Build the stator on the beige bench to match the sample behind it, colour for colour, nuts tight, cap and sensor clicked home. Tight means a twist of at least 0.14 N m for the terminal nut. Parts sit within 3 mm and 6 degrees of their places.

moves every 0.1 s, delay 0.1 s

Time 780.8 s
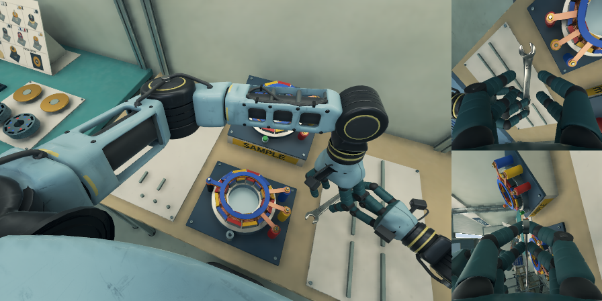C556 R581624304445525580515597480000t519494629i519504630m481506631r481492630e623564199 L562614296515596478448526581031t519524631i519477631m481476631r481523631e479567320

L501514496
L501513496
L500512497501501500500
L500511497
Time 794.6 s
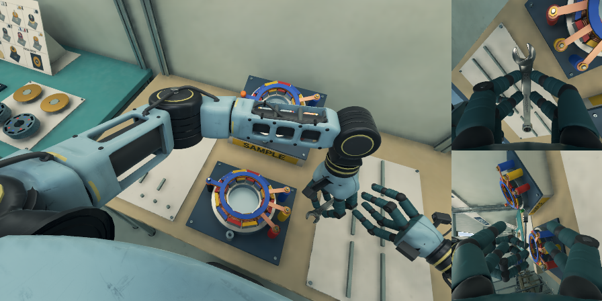C556 R588620295445525580515597479060t519462631i519538631m481538631r481462631e624553195 L563623294513596477450526583009t519512630i519486631m481488630r481512631e480571317

R518490471t500497500i500504500m500504500r500496500
R517490472
R515491474t500498500i500502500
R513492478
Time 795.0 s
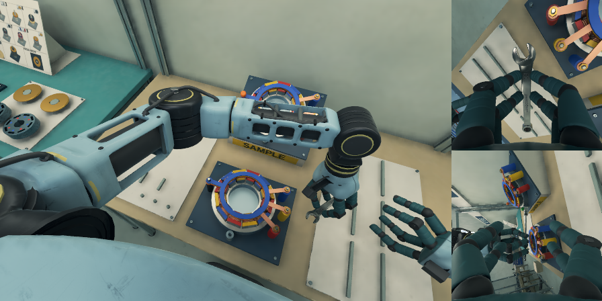C556 R594618286445525580515597479067t519458631i519541631m481541631r481458631e623544192 L563623294513596477450526583009t519512630i519486631m481488630r481512631e480571318

R509494484i500501500m500501500
hold
hold
hold
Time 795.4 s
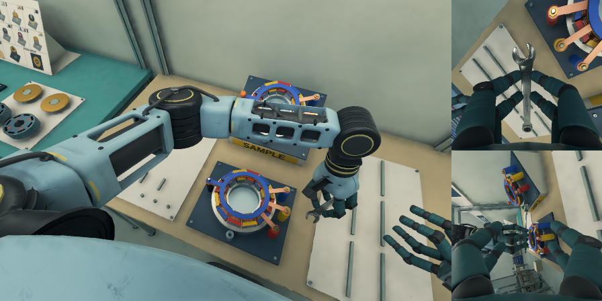C556 R598616280445525580515597479069t519457631i519542631m481542631r481458631e622539191 L563622294513596477450526583009t519512630i519486631m481488630r481512631e480571318

hold
hold
L498501505502498501500
L498504511503497502500
L498505516505496503500
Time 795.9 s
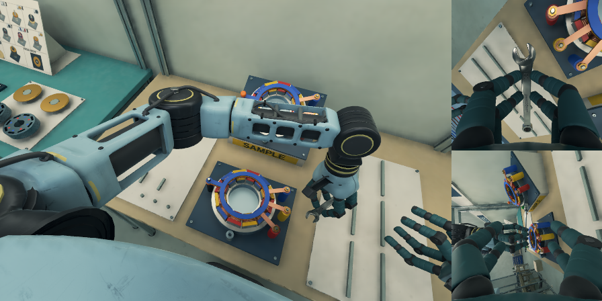C556 R598616280445525580515597480069t519457631i519543631m481542631r481458631e622539191 L563623295513597478449525582009t519512630i519486631m481488630r481512631e480571318

L497506519505496503500
L497506521506496503500
L497507522506496503500
L497508523506496503500
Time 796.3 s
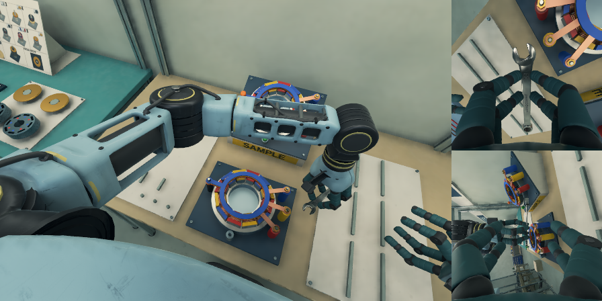C556 R598616280445525580515597480069t519457631i519543631m481542631r481458631e622539191 L563625302510598484445518581009t519512630i519486631m481488630r481512631e481570318

L496509523506495503500
L496510525506495503500
L496510527506494503500
L496510530506494504500
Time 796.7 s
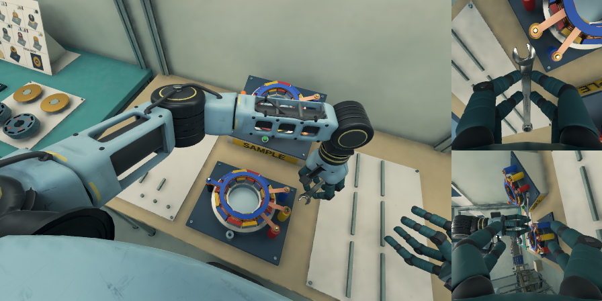C556 R598616280445525580515597480069t519457631i519543631m481542631r481458631e622539191 L562628309507599490440512579009t519512630i519486631m481488630r481512631e481569317

L495510532506494504500
L494510531506494504500
L493510529505494503500t500486494i500525487
L492511524504495503500
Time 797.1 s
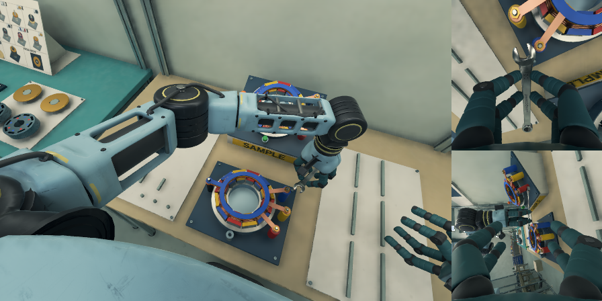C556 R598616280445525580515597480069t519457631i519543631m481542631r481458631e622539191 L561632320503600497434504575009t519512630i519486631m481488630r481512631e483569317

L492511518503496502500
L492512512
L493512509502498501500
L494512505
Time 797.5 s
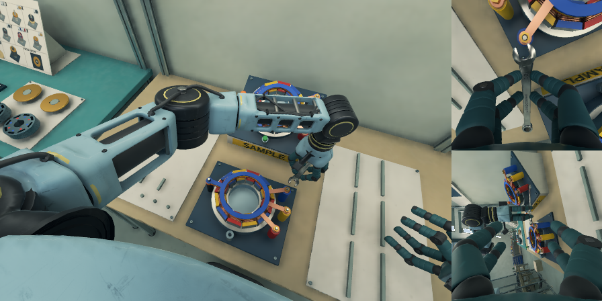C556 R598616280445525580515597480069t519457631i519543631m481542631r481458631e622538191 L559636325501600499432501573009t519512630i519486631m481488630r481512631e483570316

L496510503501499500500
L497509501
L498507501
L498506500
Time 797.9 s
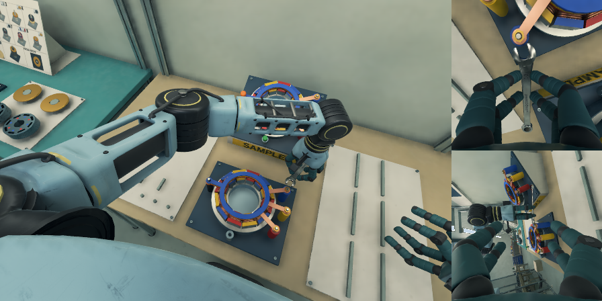C556 R598616280445525580515597480069t519457631i519543631m481542631r481458631e622538191 L558639326501600500431501572009t519512630i519486631m481488630r481512631e483571316

hold
hold
hold
L499500500
hold
